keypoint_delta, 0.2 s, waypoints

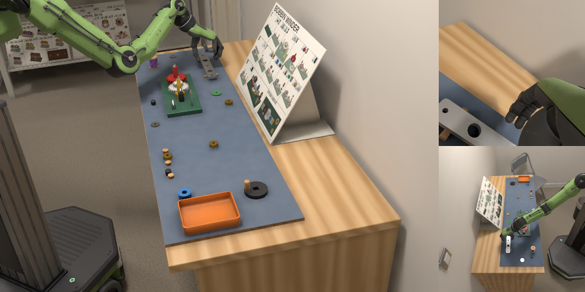R -92 724 1677, 0 100 -3, 98 1 21, 48, tips 15 15 124, 24 78 125, 7 79 125, -10 40 66. Base. Camera 780, -4 55 83, 100 6 0

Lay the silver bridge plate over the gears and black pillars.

R500508499505501503496500501t500500500i500500500m500500500r500500500 B500500500
